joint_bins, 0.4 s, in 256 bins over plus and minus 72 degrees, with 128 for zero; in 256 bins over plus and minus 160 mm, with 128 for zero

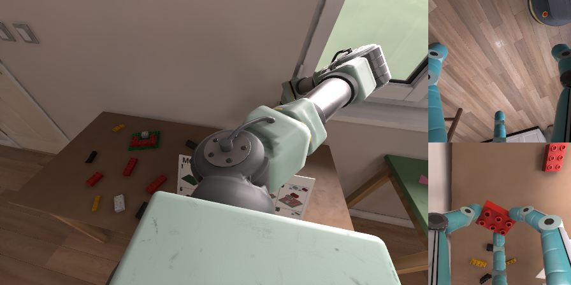R joints 77 132 -125 77 -83 58 23, -125 -717 889, 0 -1 -100, 26 97 -1, 40, tips 0 -36 147, 21 11 147, -21 11 147. L joints 110 39 66 113 -70 -115 -27, 49 607 1156, 0 0 -100, 0 -100 0, 142, tips 0 82 147, 71 -41 147, -71 -41 147. Torso joints 438. Base. Head -78 47. Camera 37 -78 1473, 14 -66 -73, -98 -21 0

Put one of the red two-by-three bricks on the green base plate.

107 120 152 148 124 129 144 45 128 128 128 128 128 128 128 128 128 128 128 128 128 128 128 128 255 128 128 128 128 128 128 128 128 128 128 128 128 128 128 128
